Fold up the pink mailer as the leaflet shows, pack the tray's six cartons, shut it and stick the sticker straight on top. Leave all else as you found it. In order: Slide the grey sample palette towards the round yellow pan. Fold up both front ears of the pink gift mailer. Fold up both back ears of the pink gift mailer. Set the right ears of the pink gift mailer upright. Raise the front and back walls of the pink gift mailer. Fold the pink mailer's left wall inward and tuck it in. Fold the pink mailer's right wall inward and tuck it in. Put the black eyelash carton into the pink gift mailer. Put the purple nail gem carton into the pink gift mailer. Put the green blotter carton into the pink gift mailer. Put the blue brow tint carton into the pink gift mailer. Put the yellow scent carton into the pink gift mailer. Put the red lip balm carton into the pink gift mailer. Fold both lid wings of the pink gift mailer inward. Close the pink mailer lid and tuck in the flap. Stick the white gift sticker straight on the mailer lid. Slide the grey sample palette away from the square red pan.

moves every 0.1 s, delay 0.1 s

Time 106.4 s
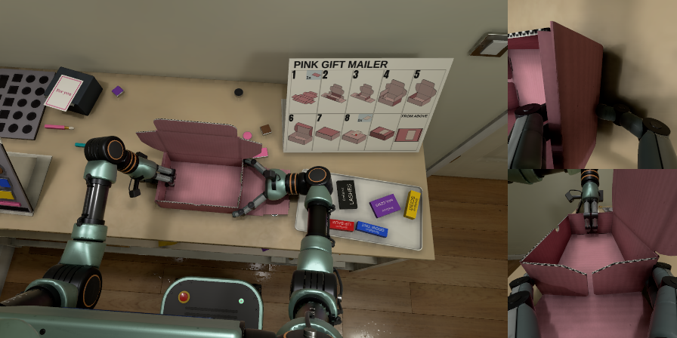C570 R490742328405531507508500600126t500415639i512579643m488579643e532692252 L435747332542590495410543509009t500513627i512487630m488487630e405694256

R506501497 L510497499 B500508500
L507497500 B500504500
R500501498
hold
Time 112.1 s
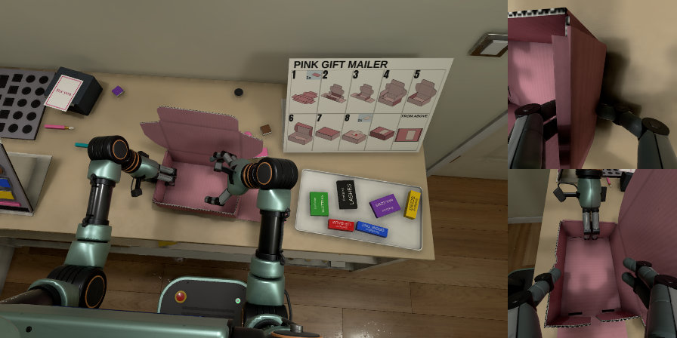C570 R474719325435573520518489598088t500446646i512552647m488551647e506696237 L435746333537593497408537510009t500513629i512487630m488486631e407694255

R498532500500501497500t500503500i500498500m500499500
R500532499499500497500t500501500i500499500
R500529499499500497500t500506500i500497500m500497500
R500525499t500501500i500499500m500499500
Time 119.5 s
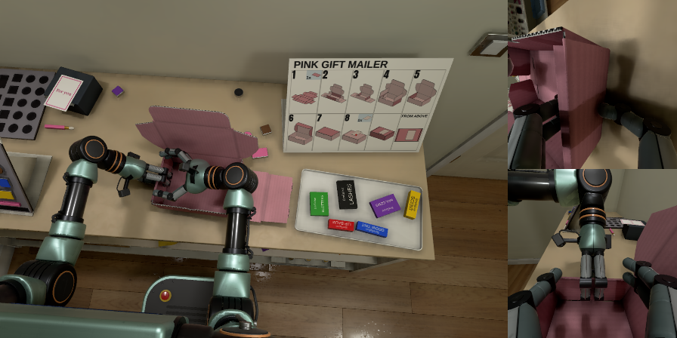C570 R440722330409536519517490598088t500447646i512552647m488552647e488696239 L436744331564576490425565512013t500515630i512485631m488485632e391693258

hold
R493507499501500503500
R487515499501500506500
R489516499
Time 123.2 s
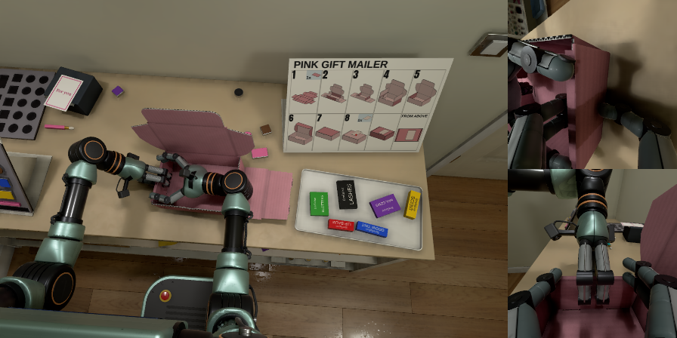C570 R436730330406527520518490598088t500447645i512552647m488552647e488695242 L435744331564576491425565513012t500515630i512487631m488486631e390693258

L502502500
L502503499
L502504499500500500500
L502505499
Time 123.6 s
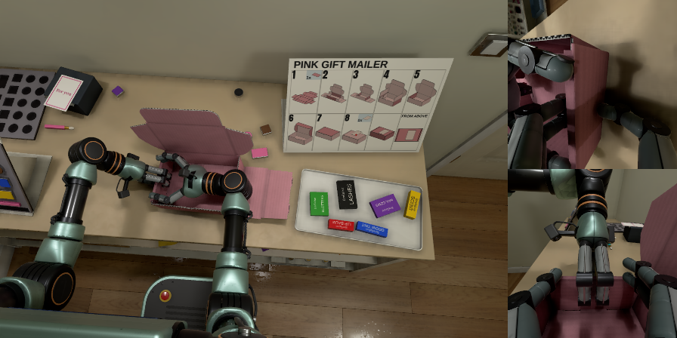C570 R436730330406527520518490598088t500447645i512552647m488552646e488695242 L435744331564576491425565513011t500515629i512487630m488487631e391693258

hold
R505522497
Rt500502501
hold
hold
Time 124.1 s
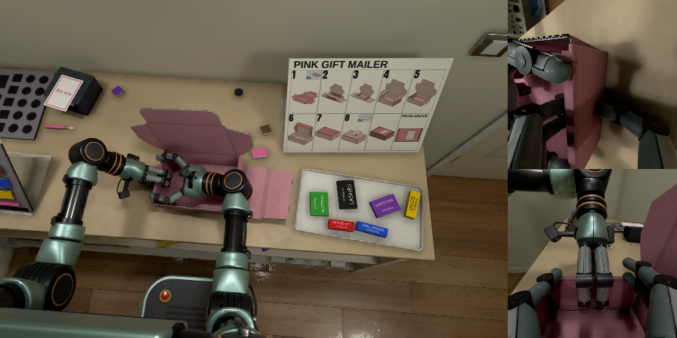C570 R436730330406527520518490598088t500447645i512552647m488553646e488695242 L435745331564576492425564513011t500514629i512486630m488486631e391693258

R505511498t500509499i500492499m500491500 Lt500492496i500508496m500505498
R505500498500499495500t500512495i500489495m500488496 Lt500494497i500506497m500503499
R504489499t500511494i500488492 Lt500495498i500506498
R504477501501498498500t500509494i500493494m500487493 Lt500496500i500506498m500504499
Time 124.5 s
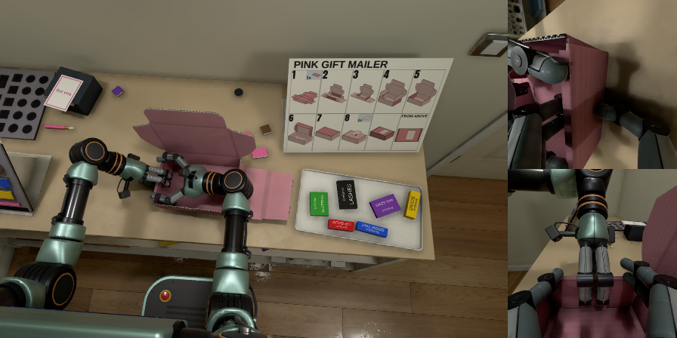C570 R437729330406530519517490598080t500451645i512545645m488551646e488696241 L436745331564576491425565513011t500513628i512485630m488485631e391694257

R512465499501499496500t500504497i500500501m500497500 Lt500498501m500504499
R522460497500500493500t500504499i500500502m500498501
R530460495499500492500t500501500i500499500m500499500 Li500506497m500504498
R534461495501499491500t500501501i500496497m500497498 Lt500499501
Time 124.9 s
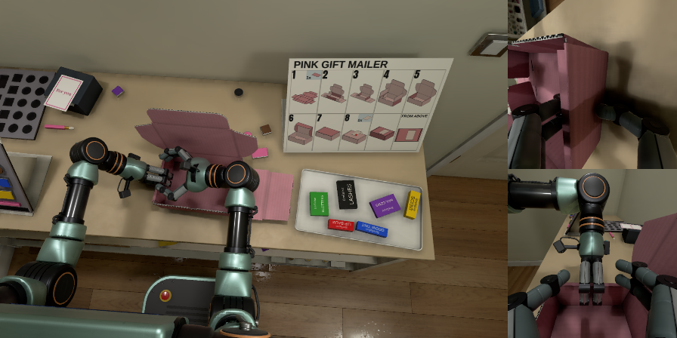C570 R442717330409536518516489598062t500461639i512540642m488540642e490696240 L436745331564576491425565513012t500513628i512484631m488485632e391694257

R535467495508494490500 L498503498499499501500i500505498
R533474497516487489500i500499499 L495503499500499502500m500503498
R528483499521482490500t500501500 L492503499500499503500
R523489500523480491500 L491503499500499503500i500505498
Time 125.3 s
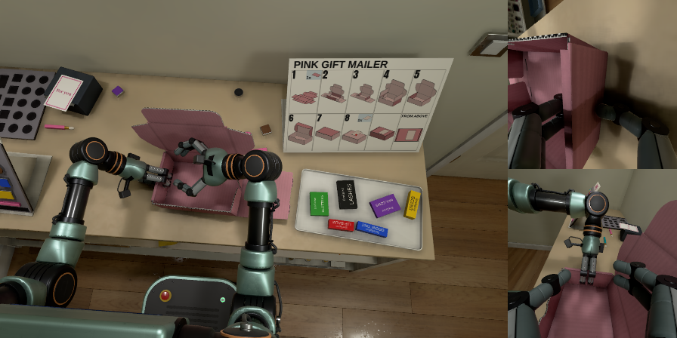C570 R457703328413548516505476597058t500462640i512536639m488537641e502696242 L435745331563577492424564512011t500513629i512485631m488485632e391694257

R520493499523480492500t500499498i500502499m500501498 L490502499500498503500
R520494499524480493500t500500499i500500499m500500499 L490501499500498504500
R520494500524480493500t500501499 L491501499499498504500
R520493500523480492500t500499499i500501499m500501499 L492501499500498503500
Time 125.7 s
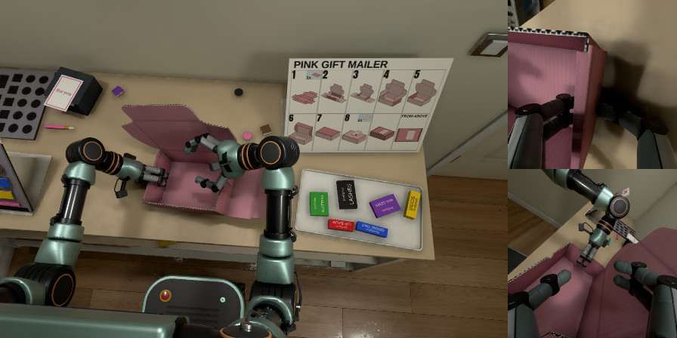C570 R467699328416554508473446580058t500462639i512537639m488537639e512693248 L432745332559580493421560511009t500512629i512488629m488486631e390694256

R520493501523480492500 L491502500500499503500
R521494500524480492500t500499499 L490502500500499503500
R521494499523480492500 L490502501500498504500
R524494499523480492500 L491501500500498504500i500502500
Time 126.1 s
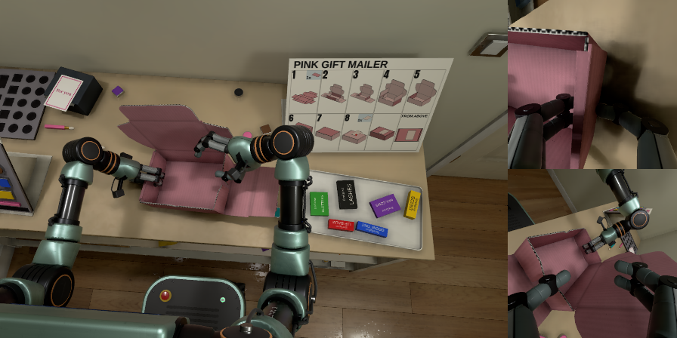C570 R476697328422562504447429546059t500461638i512538638m488538639e519690252 L428745332556583494418556509009t500513629i512488629m488486631e389694256

R532499499520483493500 L492501499500499504500
R541506497516487494500 L492501499500499504500i500501500
R547512496509493497500 L495501499500499504500
R549517497 L498501499500500504500i500503498
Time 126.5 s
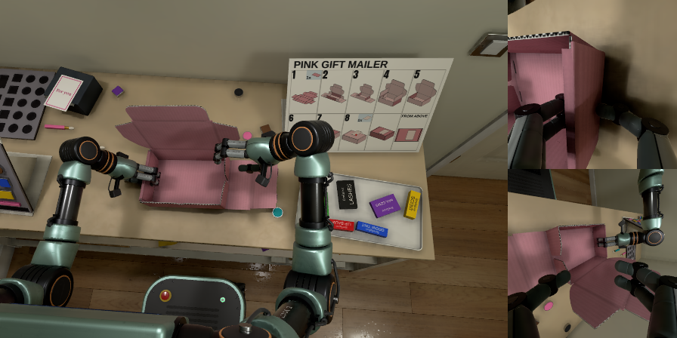C570 R490697328428569505432428508059t500462637i512538638m488538638e532686251 L425745332551586496414551507010t500513629i512486631m488486631e389694255

R550519497501500500500 L499501499500500504500
R546518496 L499502499500500503500
R528511497
R509504499
